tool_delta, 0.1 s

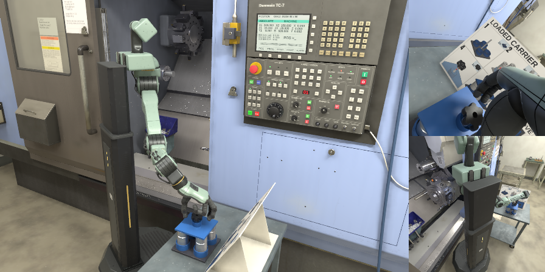R -14 749 1100, 0 100 0, 100 0 -4, 80, tips 20 6 149, 31 105 150, 8 105 150, -13 48 80. Base. Camera 1688, 1 34 94, 100 -2 0

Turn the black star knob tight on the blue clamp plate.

R500500500500500500498t499502500i500497500m500497500r500500500 B500500500
